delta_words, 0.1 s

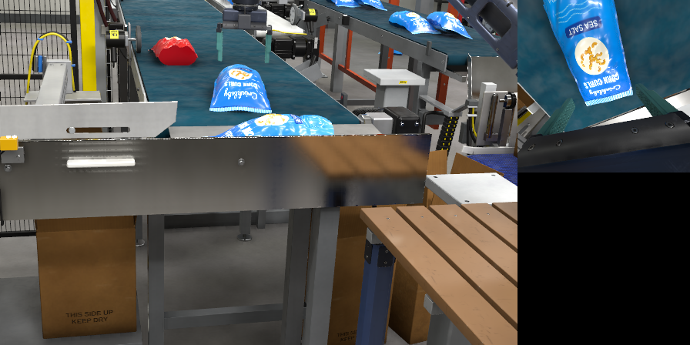R -24 326 1796, 1 100 -1, 100 -1 -1, 110. Camera 452, 2 34 94, 100 -5 0

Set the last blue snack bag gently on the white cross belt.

R left 6 down 1 away 31 tipaway 1 ccw 3
